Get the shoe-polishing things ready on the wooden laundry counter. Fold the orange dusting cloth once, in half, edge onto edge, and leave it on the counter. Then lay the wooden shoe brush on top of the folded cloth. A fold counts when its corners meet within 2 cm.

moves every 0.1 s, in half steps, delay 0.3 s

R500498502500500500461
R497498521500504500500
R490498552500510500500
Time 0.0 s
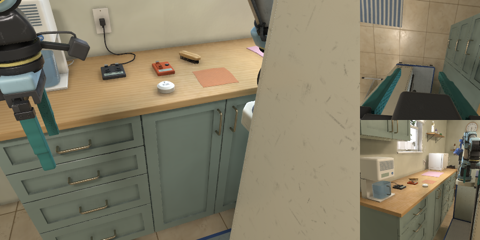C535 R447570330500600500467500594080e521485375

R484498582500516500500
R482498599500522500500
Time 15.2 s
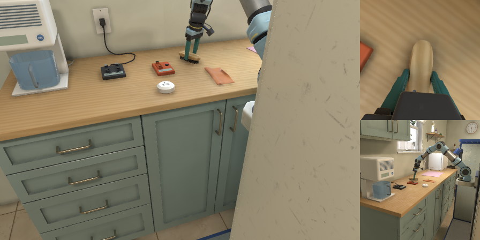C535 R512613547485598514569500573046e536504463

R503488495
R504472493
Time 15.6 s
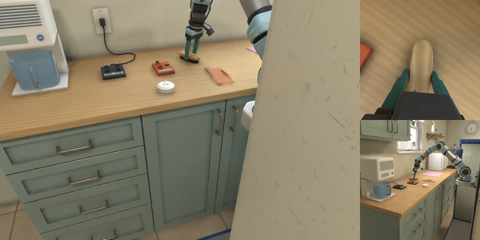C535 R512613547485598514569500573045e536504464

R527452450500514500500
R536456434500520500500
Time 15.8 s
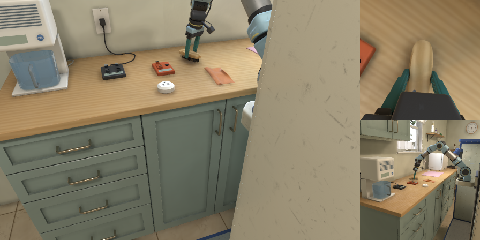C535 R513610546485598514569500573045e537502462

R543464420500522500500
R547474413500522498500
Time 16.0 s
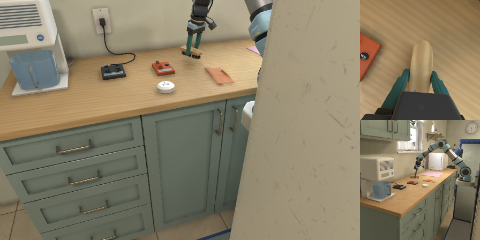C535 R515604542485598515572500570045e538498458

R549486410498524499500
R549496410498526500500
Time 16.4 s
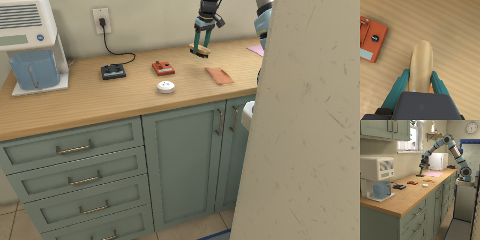C535 R523598527487598518581500559045e542486443

R543526428500532498500
R537536446500532500500
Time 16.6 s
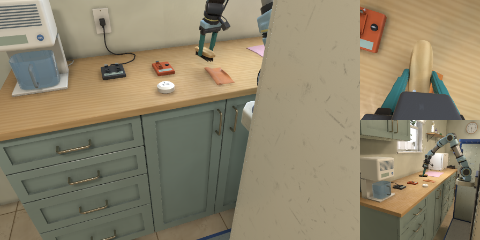C535 R529598515489598518587501549045e545481436

R531542468498526500500
R529544483
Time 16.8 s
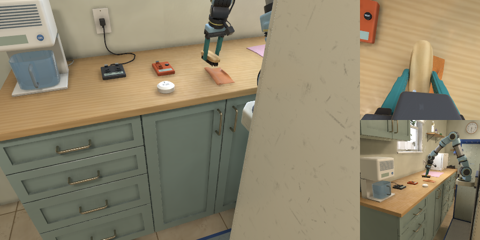C535 R534600506492598520592500538045e548478429

R526540496
R523528501
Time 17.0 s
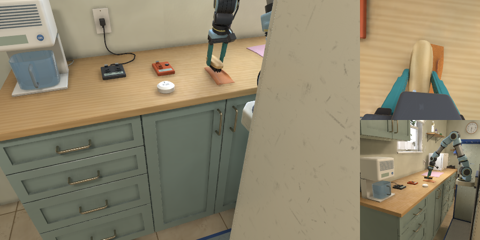C535 R538605501494598520596500527045e548478427

R517514504
hold
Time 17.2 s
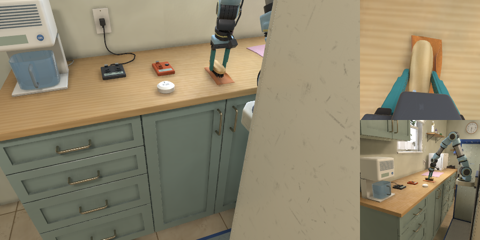C535 R540610500495598520597501524045e548478429

hold
R500498500
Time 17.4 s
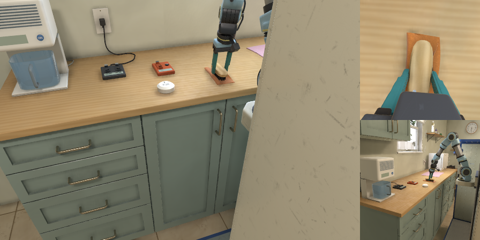C535 R543612501495598520597501524045e548479432

hold
hold
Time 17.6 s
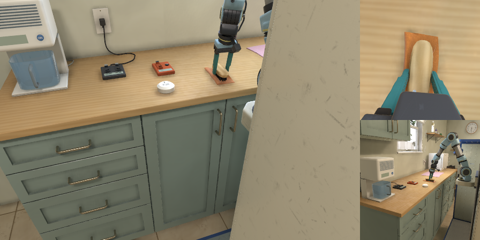C535 R543613501495598520597501524045e548480433

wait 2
R500500500
hold
R500498500
hold
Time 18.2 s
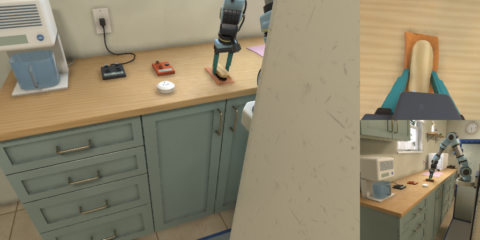C535 R543613501495598520597500524045e548480433

R500498500500500500522
hold
hold
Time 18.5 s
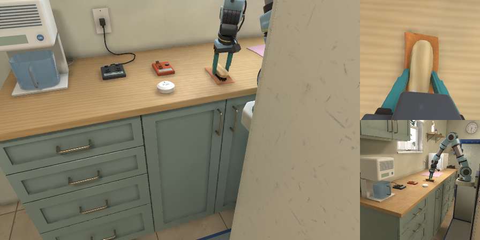C535 R543613501495598520597500524045e548480433

hold
hold
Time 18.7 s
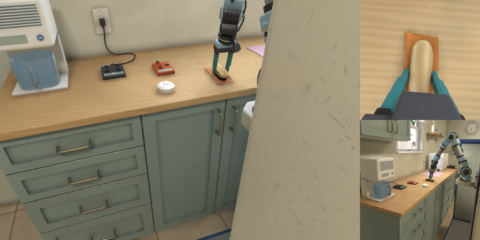C535 R543613501495598520597500524046e548480433

hold
R500496500
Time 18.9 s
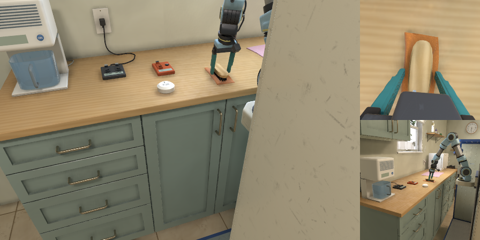C535 R543613501495598520597500524067e548480433

R503476495
R504454489
R506434480
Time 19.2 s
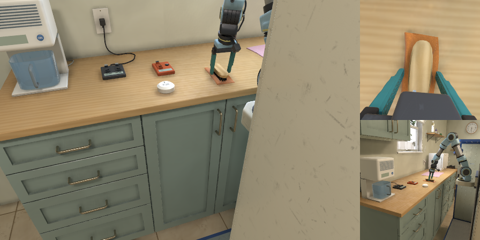C535 R543613501495598520597500524067e548480433

R506422474
R509414467
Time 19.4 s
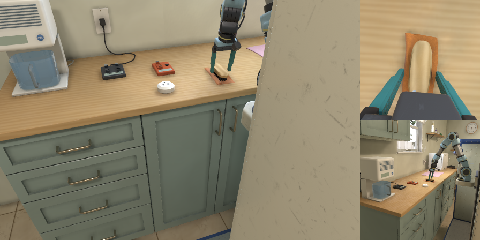C535 R543609500494598520597500525067e549479432

R510416463
R512428462
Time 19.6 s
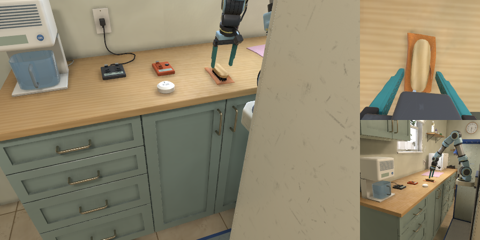C535 R544602498494598520597501524067e551476425

R510444465500500498500
R505468478
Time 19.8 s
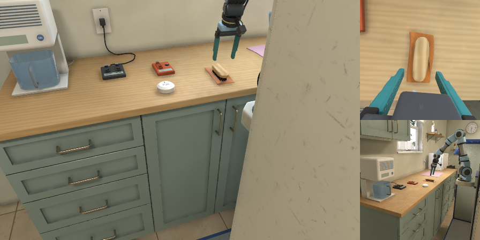C535 R544595495494598520597501524067e557473416

R502490491500500500500
hold
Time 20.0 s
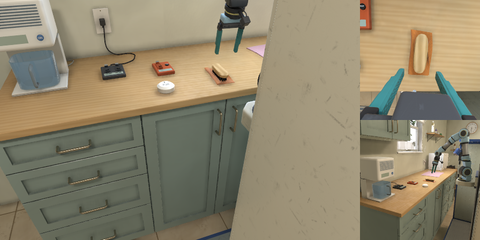C535 R546586490494598520597501524067e564471408

hold
hold
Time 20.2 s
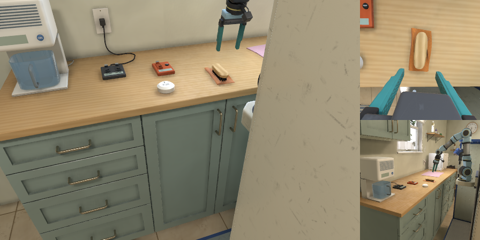C535 R546583488495598520597500524067e568471404

R500498500
hold
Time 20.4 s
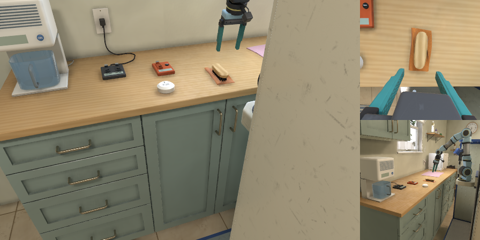C535 R546583488495598520597500524067e569471404

hold
hold
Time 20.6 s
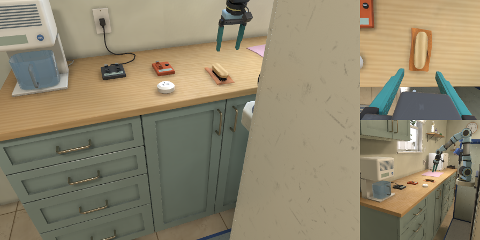C535 R546583488495598520597500524067e569471404

hold
hold
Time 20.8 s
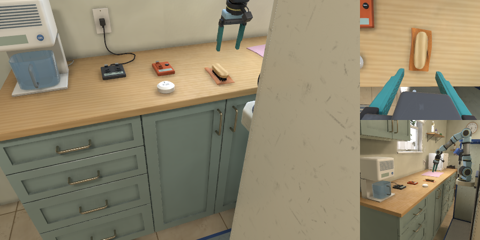C535 R546583488495598520597500524067e569471404

hold
hold
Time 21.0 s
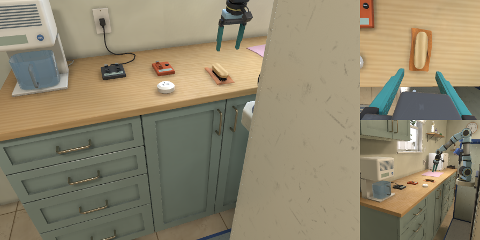C535 R546583488495598520597500524067e569471404

done
